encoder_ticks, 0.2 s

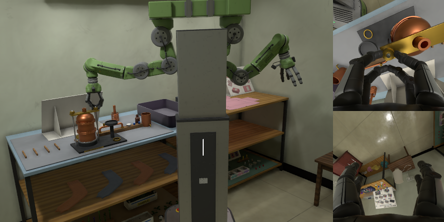R joints 87 -32 73 95 113 157 21, 105 -568 1134, 3 -34 -94, 100 8 0, 126, tips 18 -74 147, 18 74 147, -18 74 147, -18 -74 147. L joints 84 -15 84 35 133 130 -29, 128 626 1017, 0 0 -100, -20 98 0, 19, tips 19 17 146, 18 -19 146, -18 -6 142, -18 4 142. Torso joints 836. Base. Camera -1645 190 1454, 96 0 -26, -1 -100 -4
3034,1688,2873,3130,3332,3834,2289,126,18,-74,147,18,74,147,-18,74,147,-18,-74,147,2999,1874,3005,2441,3559,3528,1719,19,19,17,146,18,-19,146,-18,-6,142,-18,4,142,836,0,0,2048

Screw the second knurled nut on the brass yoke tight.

3033,1684,2886,3122,3326,3840,2284,126,18,-74,147,18,74,147,-18,74,147,-18,-74,147,2996,1863,3009,2457,3549,3543,1616,5,19,-9,134,18,17,127,-18,15,130,-18,-16,130,833,0,0,2048
